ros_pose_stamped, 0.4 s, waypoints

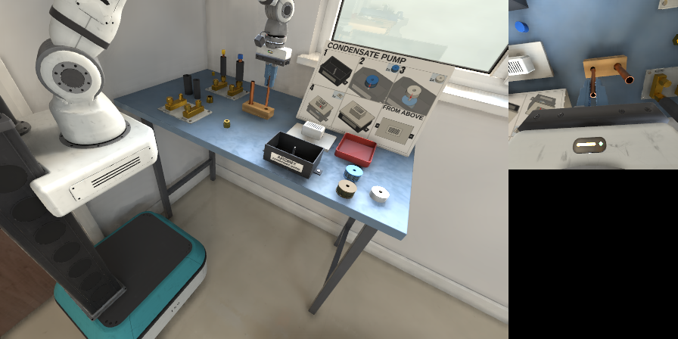R 570 -238 932, 0 0 -100, 0 100 0, 9. Camera -177 -624 1222, 67 36 -64, 54 -84 9
pose: {position: {x: 0.5699, y: -0.2379, z: 0.9321}, orientation: {x: 0.000, y: -1.000, z: -0.002, w: 0.000}}
gripper: {position: 0.0086}

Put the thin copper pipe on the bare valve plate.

pose: {position: {x: 0.5558, y: -0.2270, z: 0.9731}, orientation: {x: -0.001, y: -1.000, z: 0.002, w: -0.001}}
gripper: {position: 0.0073}
